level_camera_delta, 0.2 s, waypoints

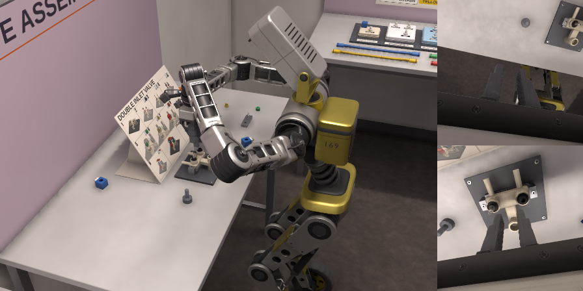R -101 1068 1522, 0 100 0, 38 0 93, 22. L -92 868 1265, 0 100 0, 34 0 94, 23. Base. Camera 1190, -1 58 81, 100 2 0

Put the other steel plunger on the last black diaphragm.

R527499545500507500500 L500500500 B500500500
